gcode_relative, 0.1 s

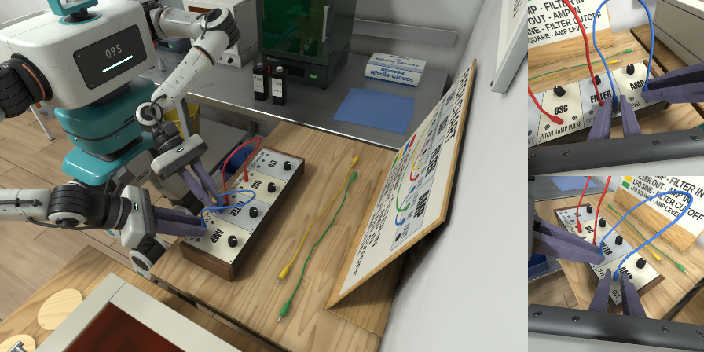R 518 -207 82, 50 59 -63, 77 -64 0, 20. L 515 -131 81, 75 -16 -65, -20 -98 0, 17. Base. Camera 884 -512 657, -38 62 -69, 87 48 -4

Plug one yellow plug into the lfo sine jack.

T1 G91 G1 X-1.5 Y-2.2 Z1.5
T2 G91 G1 X-3.4 Y0.6 Z3.2
